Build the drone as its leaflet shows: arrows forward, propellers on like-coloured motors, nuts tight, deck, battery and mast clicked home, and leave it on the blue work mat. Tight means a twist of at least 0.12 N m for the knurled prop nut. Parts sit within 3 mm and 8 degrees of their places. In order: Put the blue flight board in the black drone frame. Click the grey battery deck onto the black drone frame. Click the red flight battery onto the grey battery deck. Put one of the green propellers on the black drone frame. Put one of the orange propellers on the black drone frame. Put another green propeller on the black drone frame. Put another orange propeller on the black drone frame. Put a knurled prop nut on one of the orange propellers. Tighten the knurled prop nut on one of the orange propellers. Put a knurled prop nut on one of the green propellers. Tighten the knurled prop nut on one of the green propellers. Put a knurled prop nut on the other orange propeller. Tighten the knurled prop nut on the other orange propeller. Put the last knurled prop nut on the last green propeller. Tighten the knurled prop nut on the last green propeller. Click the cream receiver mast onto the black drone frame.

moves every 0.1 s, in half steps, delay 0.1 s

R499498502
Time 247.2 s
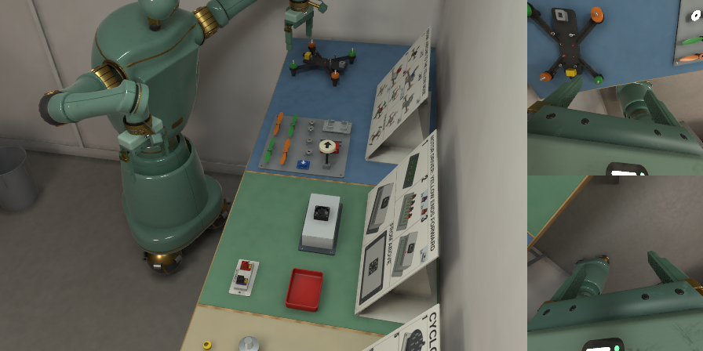C543 R411732514500600501441501420110e351703543 L516739681500600497442497419110e497707745

R500500500
Re500498500 L499500502e499498502
Re497494501 Le498494503
R499500502e496490500 L499500502e498490503
Re494488501 Le498486503
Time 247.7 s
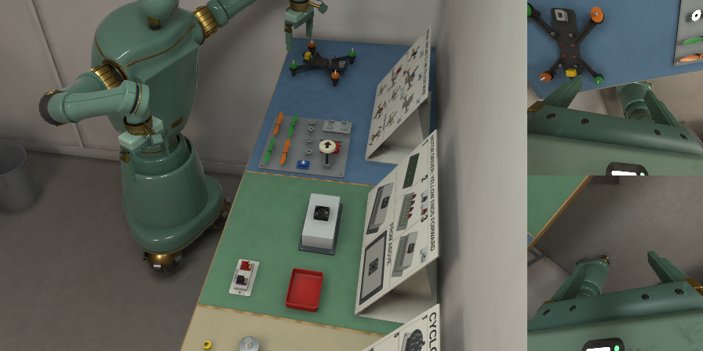C543 R411732513500600501441501420110e350702544 L517739681500600497442497419110e497706745

Re494486501 Le498484503
Re494484501 Le497482505
Re493482503 Le495478504
R497502501e493484503 Le496480507
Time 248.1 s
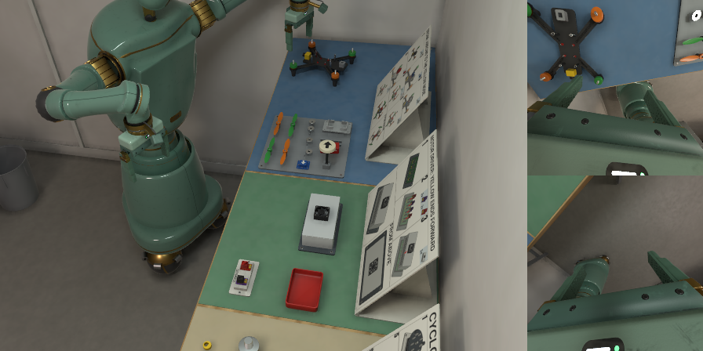C543 R411732513500600501441501420110e349698544 L517739681500600497442497419110e496702746

Re493482503 Le497480505
Re493476503 Le495476504
Re495476504 Le495474504
R499498502e495476504 Le494474506
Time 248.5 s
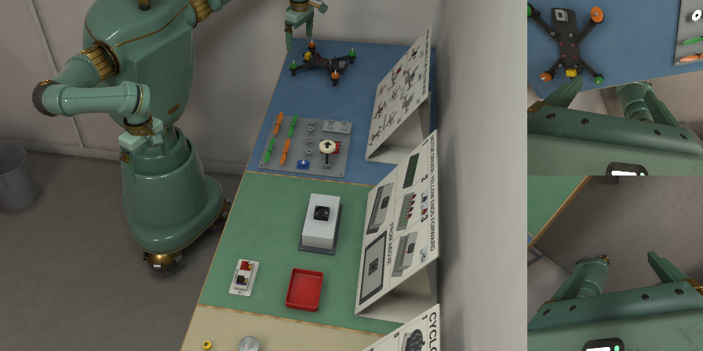C543 R411732513500600501441501419110e348695544 L517739681500600497442497419110e495698746

Re495476504 Le493474503
Re495478504 Le495476504
Re498482503 L499498502e496480502
R499496502e498484503 Le497482501
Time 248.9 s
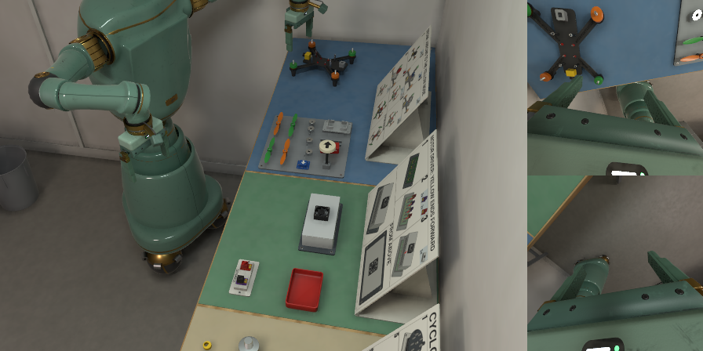C543 R411732514500600501441501420110e348689545 L517739681500600497441497419110e494692747

Re499488502 L500498500e499486502
R500496500 L500494500e499490502
hold
hold
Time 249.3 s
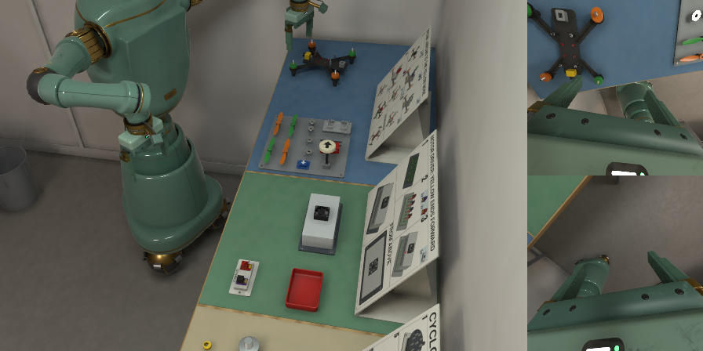C543 R411732514500600501441501419110e347687546 L516739681500600497442497419110e493690747

hold
hold
hold
hold
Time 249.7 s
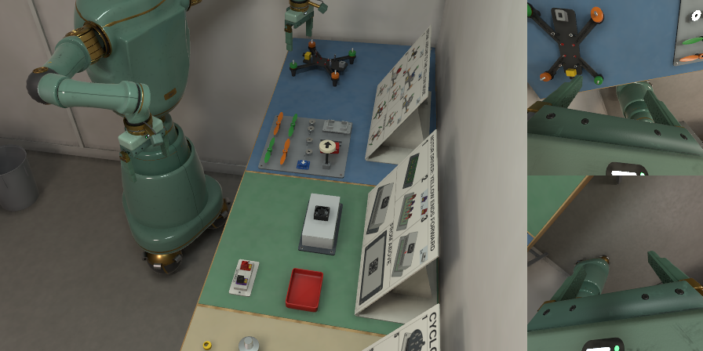C543 R411732514500600501441501420110e347687546 L516739681500600497442497419110e493690747

B501499500
B504498500
B506498500
B509497500
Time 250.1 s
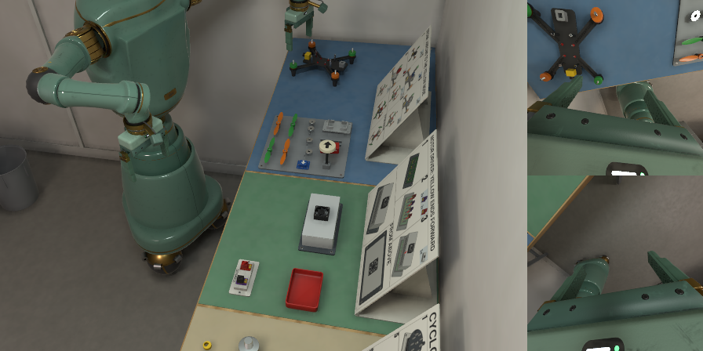C543 R411731513500600501441501420110e348687544 L517739680500600497442497419110e494690746

B511495500
B514494500
B516493500
L500500500 B518492500
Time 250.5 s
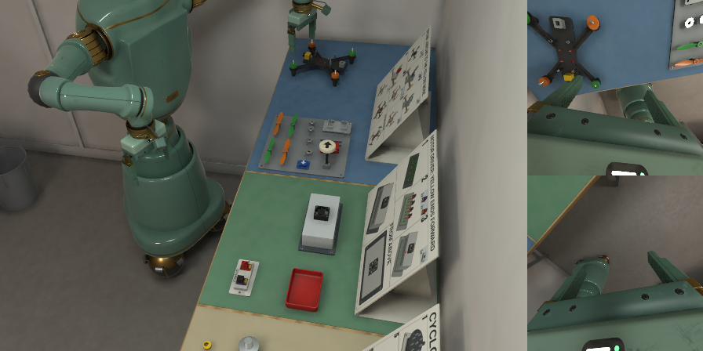C543 R414732508500600501441501420110e351687539 L520739675500600497442497419110e497690740

B520492500
B522491500
B523490500
B524489500
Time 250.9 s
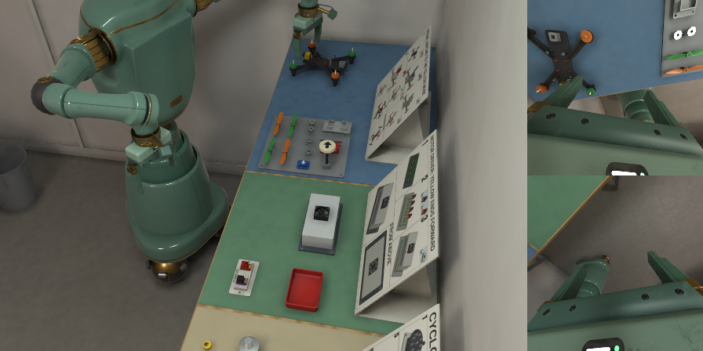C543 R419732499500600501441501420110e356687530 L525739667500600497442497419110e502690732

B525489500
B525489500
B526489500
B526489500
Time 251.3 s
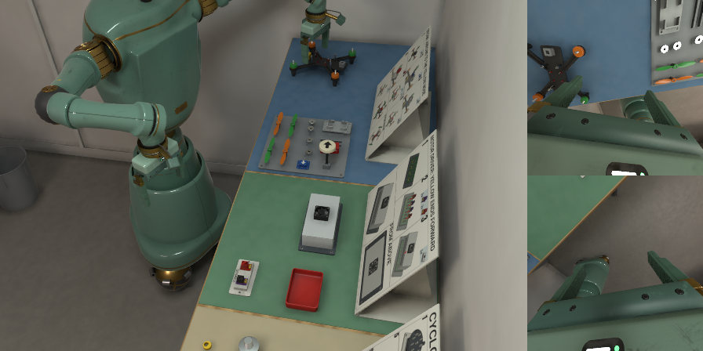C543 R425732489500600501441501420110e362687520 L530739656500600497442497419110e508690721

B526489500
B526489500
B525489500
B523490500
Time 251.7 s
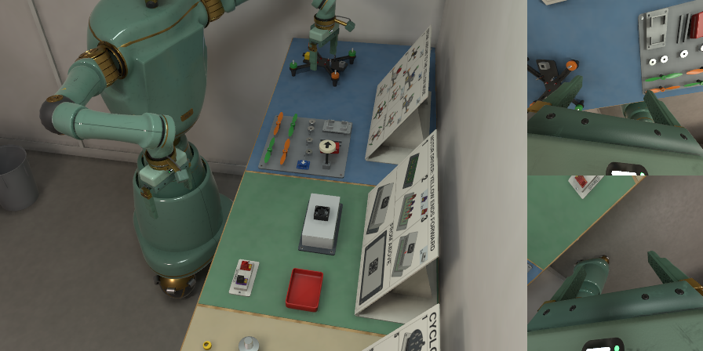C543 R431732478500600501441501420110e368687509 L537739646500600497442497419110e514690711

B522491500
B521491500
B520491500
B518492500
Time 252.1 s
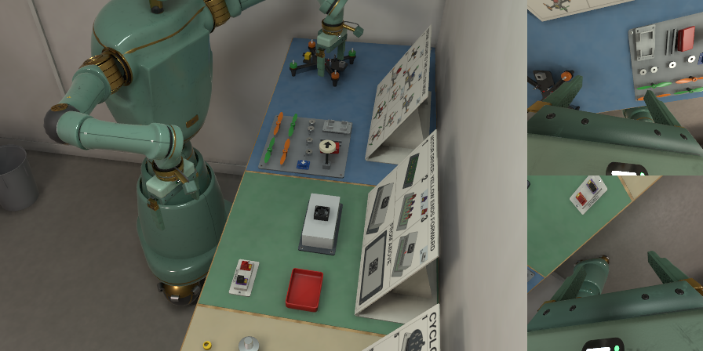C543 R435732471500600501441501420110e372687503 L541739638500600497442497419110e518690704

B515494500
B513495500
B511495500
B508496500
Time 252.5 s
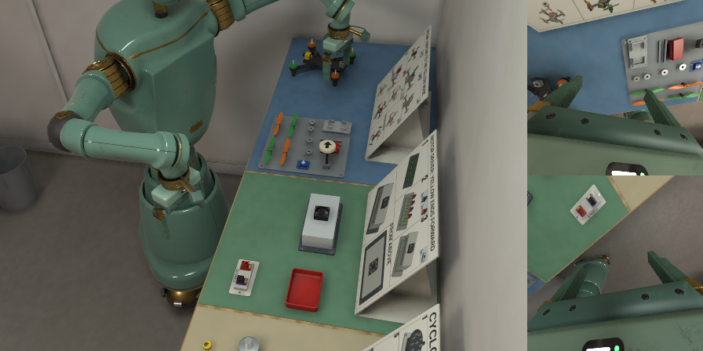C543 R440731464500600501441501420110e376687495 L545739631500600497442497419110e522690697

B506498500
B503499500
hold
hold
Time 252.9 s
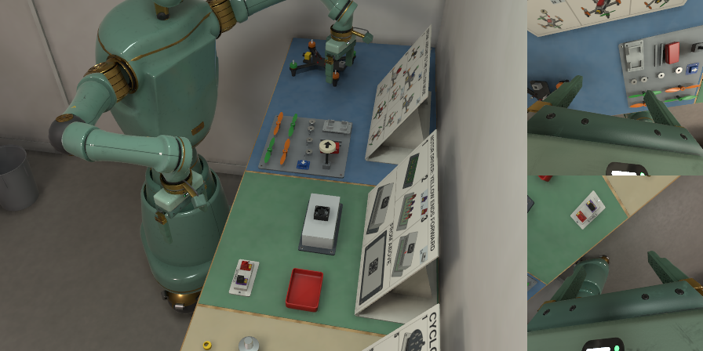C543 R441732461500600501441501420110e377687494 L546739629500600497442497419110e523690695

hold
hold
hold
hold
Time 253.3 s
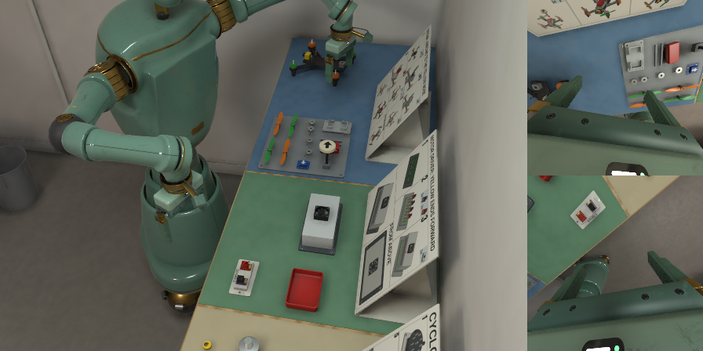C543 R441732462500600501441501420110e377687494 L546739629500600497442497419110e523690695

L492504490500498500497
L486510477500494500491
L479516463500492500500
L473520449500490500491
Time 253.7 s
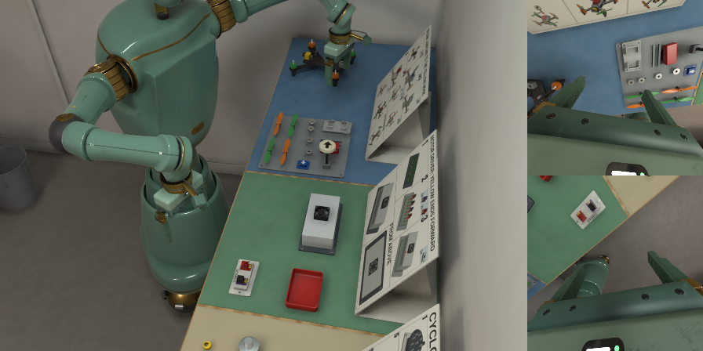C543 R441732462500600501441501420110e377687494 L544741625500600497444497417101e524690693

L468522442500488500500
L464526437500486500492
L462528433498486499500
L462526433498486499494
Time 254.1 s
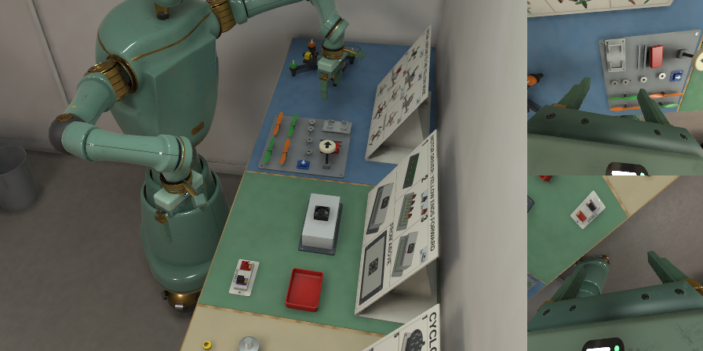C543 R441732462500600501441501420110e377687494 L536747610500600497453498412084e527689680

L463524439497486501500
L470520447497488501497
L478516460500492500500
L484512473500494500500
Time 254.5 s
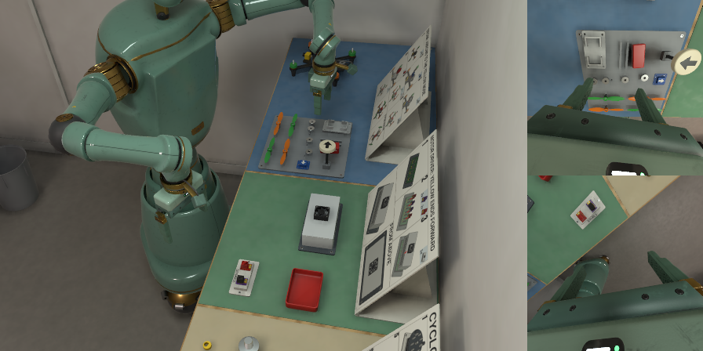C543 R441732462500600501441501420110e377687494 L530751599500600497460497408075e528689671

L490506486
L496500495
hold
hold
hold
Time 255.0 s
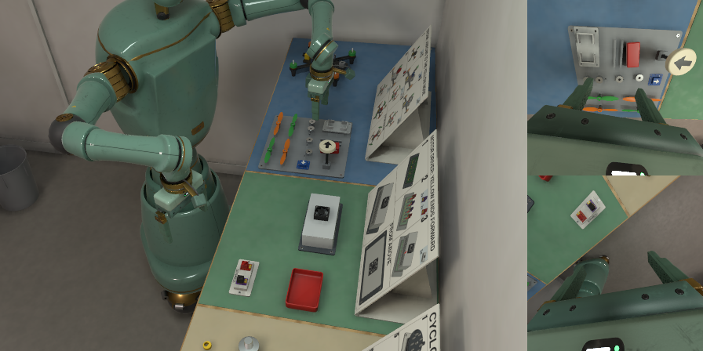C543 R441732462500600501441501420110e377687494 L528753596500600497462497407075e528690667

hold
L499498502
hold
L499498502
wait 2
L493502488500498500496
L484506473500494500488
L476510456500492500500
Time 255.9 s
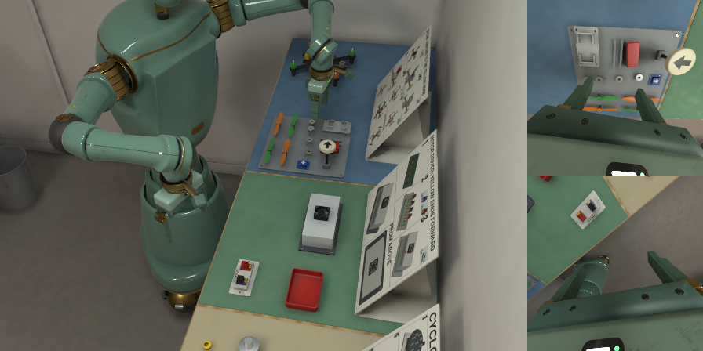C543 R441732462500600501441501420110e377687494 L528753596500600497463497407072e528690667

L470512443500490500490
L463516431500488500500
L460520425498486499490
L459526424498486499500
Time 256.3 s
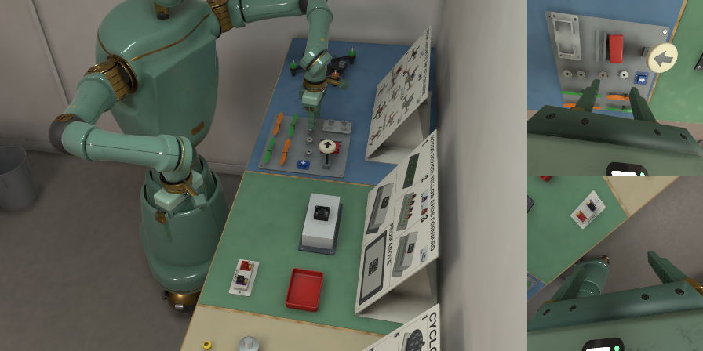C543 R441732462500600501441501420110e377687494 L521756581500600497471498404043e526690649

L461534427498486499497
L473548449498488499500
L486558474
L494552491
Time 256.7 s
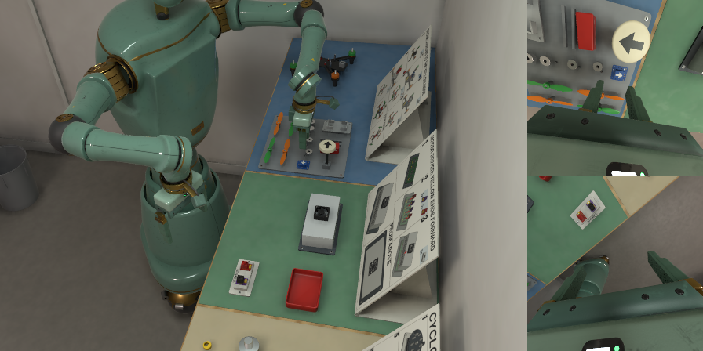C543 R440732461500600501441501420110e377687494 L514763569501600497480498402040e523693638

L498538499
L500520500
hold
hold
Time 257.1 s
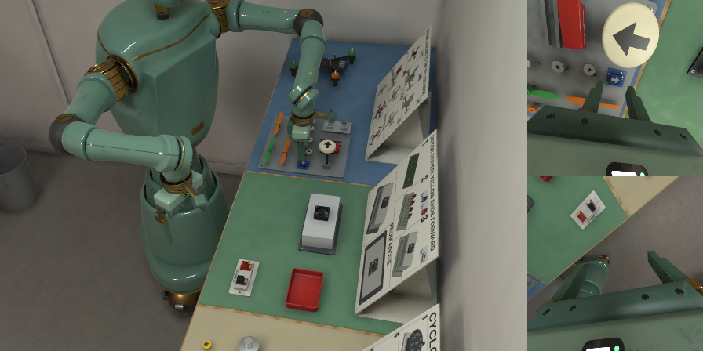C543 R441732462500600501441501420110e377687494 L513772567501600497480497402040e523699636

hold
L500516500500498500496
L500534500500498500493
L500542500500498500496
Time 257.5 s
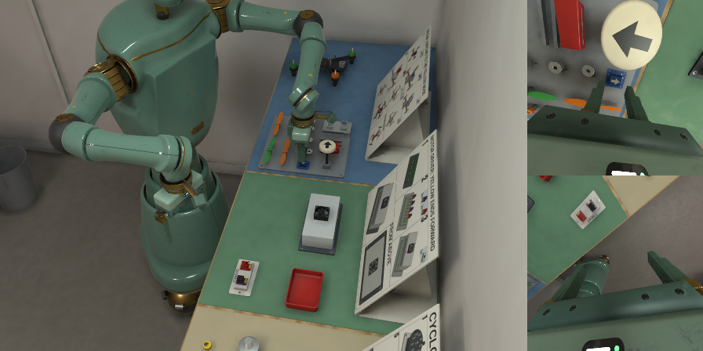C543 R440732462500600501441501420110e377687494 L513776567501600497481497402033e523701636

L500538500500498500500
L499522502
L499506502
hold
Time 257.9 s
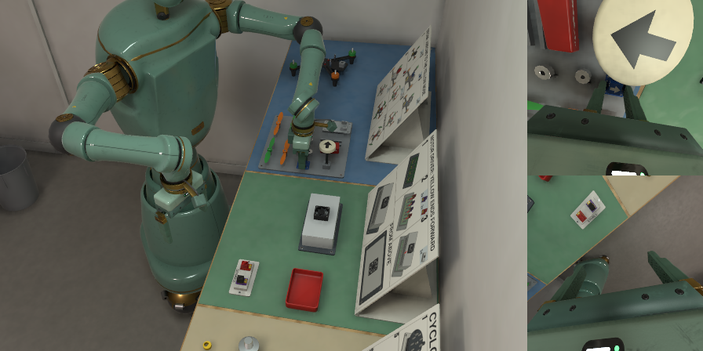C543 R441732462500600501441501420110e377687494 L513781567501600497482497402032e523704635

L500500500500500500493
hold
L499498502500500500493
L499498502
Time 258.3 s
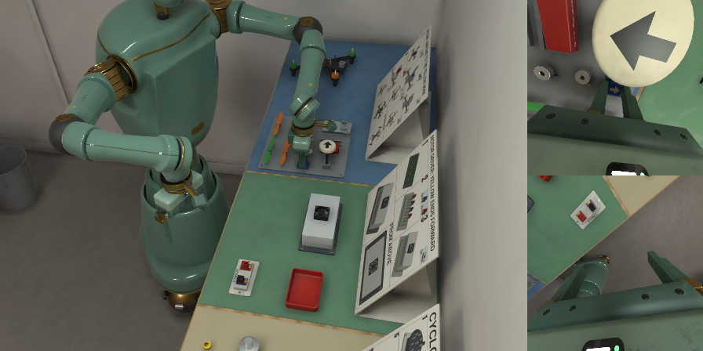C543 R441732462500600501441501420110e377687494 L513781567501600497482497402021e523704635

L499498502500500500493
hold
L500500500500500500493
hold
hold
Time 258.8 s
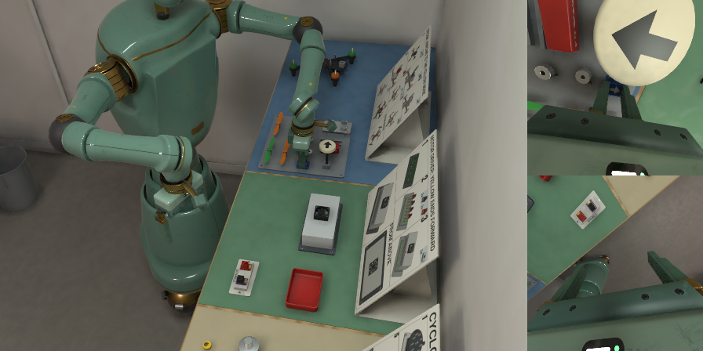C543 R441732462500600501441501420110e377687494 L514781567501600497482497402021e523704635

L499498502
hold
L499496502
L499482502
L497466501
L498444499
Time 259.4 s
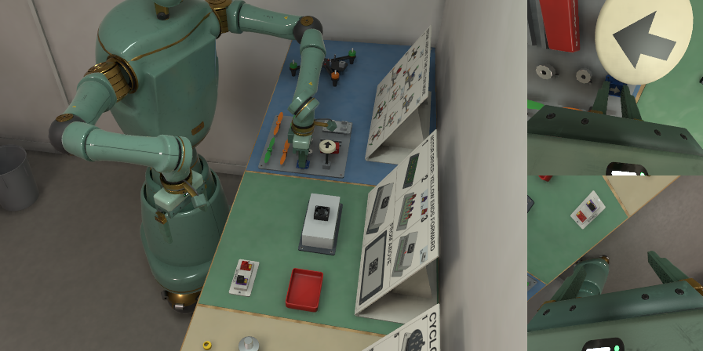C543 R441732462500600501441501420110e377687494 L513779567501600497482497402021e523702636

L500428504
L502418515500504500500
L503416533500508500500
L507430556502520501500
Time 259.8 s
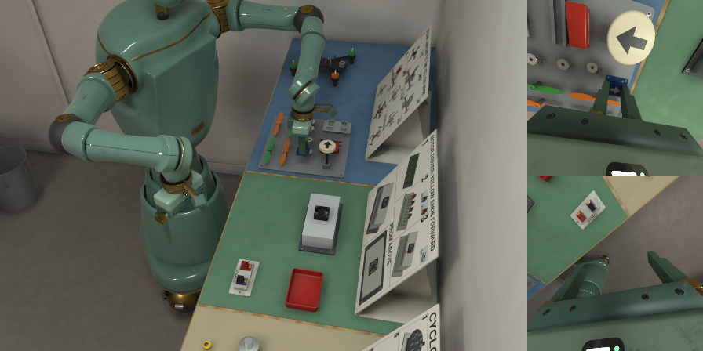C543 R441732461500600501441501420110e377687494 L514766568501600497481497402021e524695638

L511452579502530501500
L514472592502536501500
L517486596502538501500
L517492596502538501500
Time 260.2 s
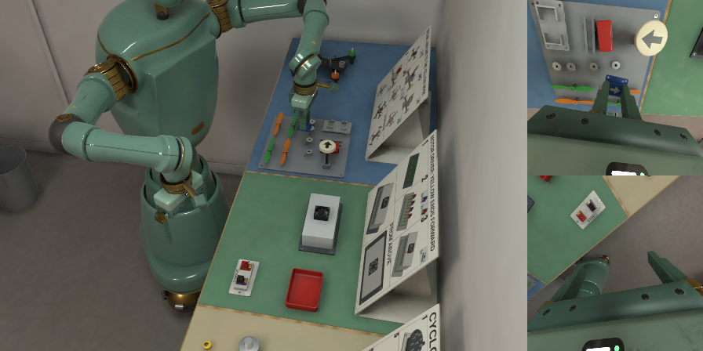C543 R441732462500600501441501419110e377687494 L516754586501600496459497409021e528689659

L516490598502536501500
L515490600502536501500
L515490600502538501500
L517492599503538499500
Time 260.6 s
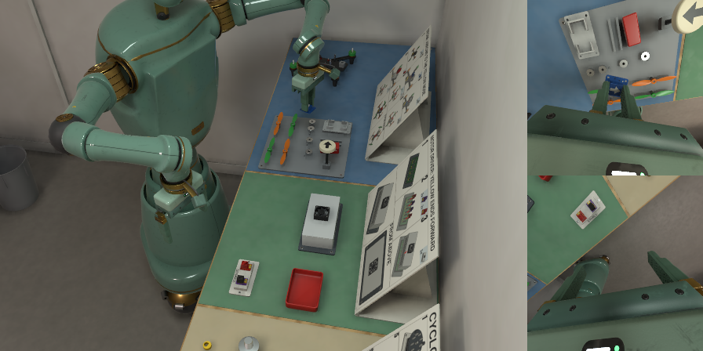C543 R441732462500600501441501420110e377687494 L520752608499600496436496423021e527692681

L518492597503538499500
L518490597502538501500
L517490599502536501500
L516494598501536498500
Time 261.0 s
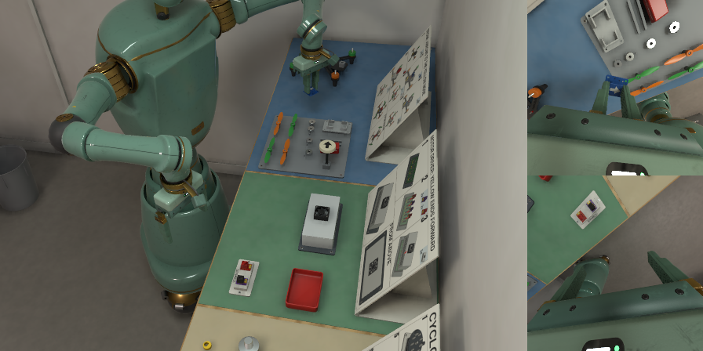C543 R441732462500600501441501420110e377687494 L525750629498600496417496445021e521695702

L516496598501538498500
L517500596502538501500
L518502597502536501500
L520504598503536499500
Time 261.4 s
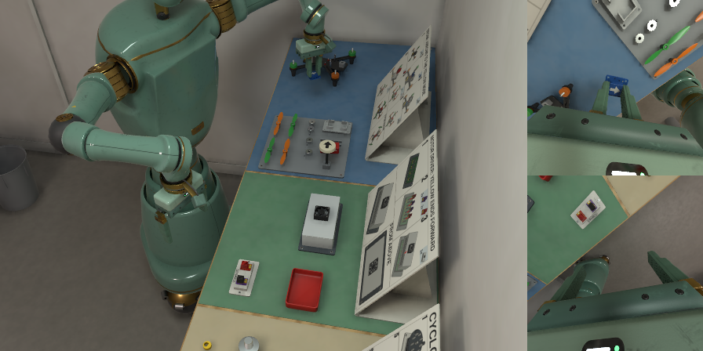C543 R440732462500600501441501420110e377687494 L529749650498600496405497469021e509700720

L520506598503538499500
L520508598503538499500
L519510600502538501500
Re498500499 L519512600502538501500e438526541
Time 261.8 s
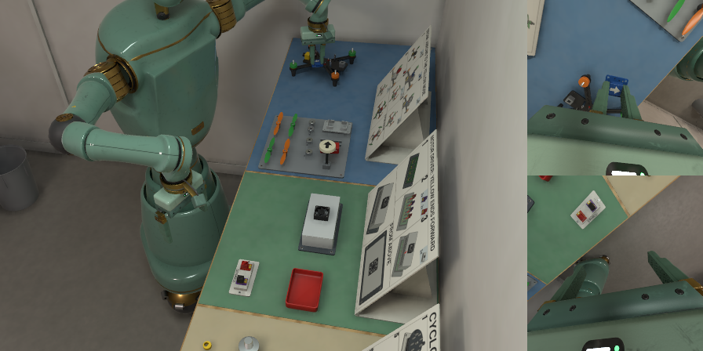C543 R441732462500600501441501420110e377687494 L534751671497600498400497497021e495704732

L520512598501536498500
L520510596501536498500
L521508594501536498500
L518508587503534499500e464522512
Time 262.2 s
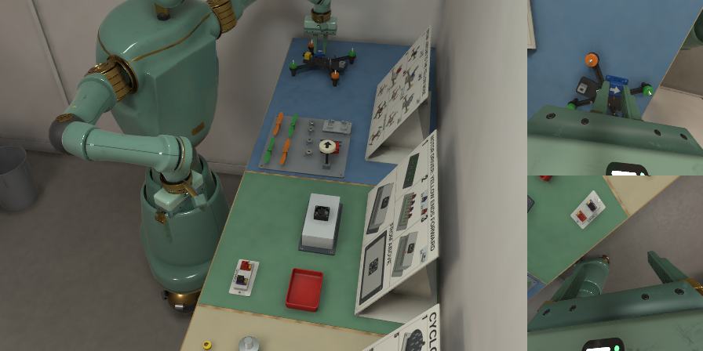C543 R441732462500600501441501420110e377687494 L539753691497600498403497524021e484709738

L515508576502528501500e473526509
L513508561500522500500
L509506541501516498500
L503502521
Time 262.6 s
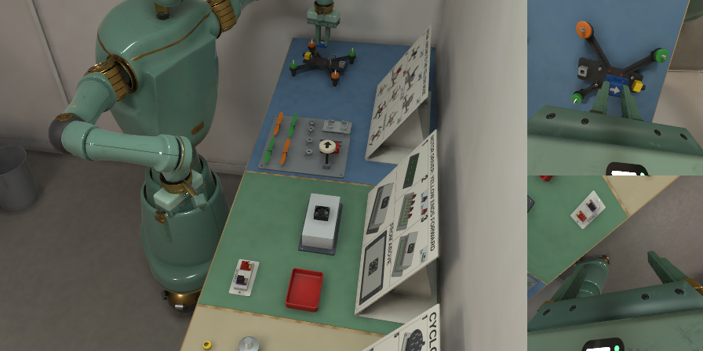C543 R441732462500600501441501420110e377687494 L543755706496600499410497543021e479714739

L500500507
L500498500500500500500
hold
L500504500
